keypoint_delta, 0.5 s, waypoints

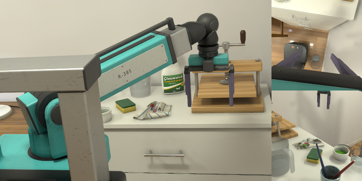R 204 563 1442, 0 100 0, 98 0 -20, 128. Camera 1565, -3 33 94, 100 9 0

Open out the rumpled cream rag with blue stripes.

R437515608506499507495499496
